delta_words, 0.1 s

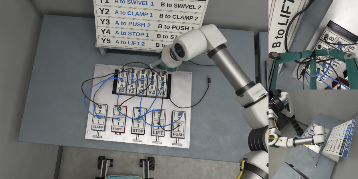R 97 940 345, -23 96 14, -13 11 -99, 8, tips 0 -10 197, 10 6 198, -8 4 198. Base. Camera 1083, -1 97 24, 100 1 0

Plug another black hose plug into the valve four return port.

R left 2 down 31 tipaway 0 close 8t500508497i488493495m512494495 B500500500
